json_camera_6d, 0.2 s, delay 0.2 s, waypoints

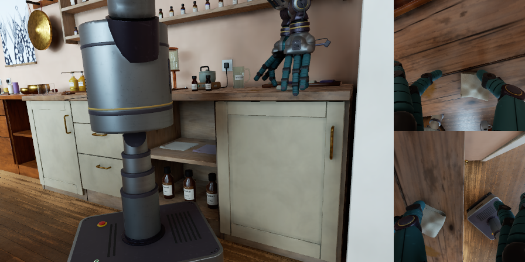R 474 -204 1242, 11 96 24, -50 26 -82, 202, tips 0 -119 232, 37 165 206, 0 117 235, -37 164 207. L 475 -261 1450, 3 97 26, 67 17 -72, 103, tips 0 67 232, 37 -160 210, 0 -65 234, -37 -164 207. Camera 992, -5 -98 -20
{"right": {"position": [0.474, -0.204, 1.242], "rotation": [0.856, 0.026, -0.516, -0.504, 0.262, -0.823], "gripper": 0.202, "thumb": [0.000, -0.119, 0.232], "index": [0.037, 0.165, 0.206], "middle": [0.000, 0.117, 0.235], "ring": [-0.037, 0.164, 0.207]}, "left": {"position": [0.475, -0.261, 1.450], "rotation": [0.739, -0.195, 0.645, 0.673, 0.175, -0.718], "gripper": 0.103, "thumb": [0.000, 0.067, 0.232], "index": [0.037, -0.160, 0.210], "middle": [0.000, -0.065, 0.234], "ring": [-0.037, -0.164, 0.207]}}

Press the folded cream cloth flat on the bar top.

{"right": {"position": [0.475, -0.201, 1.242], "rotation": [0.857, 0.024, -0.514, -0.502, 0.261, -0.825], "gripper": 0.202, "thumb": [0.000, -0.119, 0.232], "index": [0.037, 0.166, 0.206], "middle": [0.000, 0.117, 0.235], "ring": [-0.037, 0.164, 0.207]}, "left": {"position": [0.475, -0.257, 1.451], "rotation": [0.739, -0.194, 0.645, 0.674, 0.174, -0.718], "gripper": 0.104, "thumb": [0.000, 0.067, 0.232], "index": [0.037, -0.165, 0.205], "middle": [0.000, -0.065, 0.234], "ring": [-0.037, -0.163, 0.207]}}
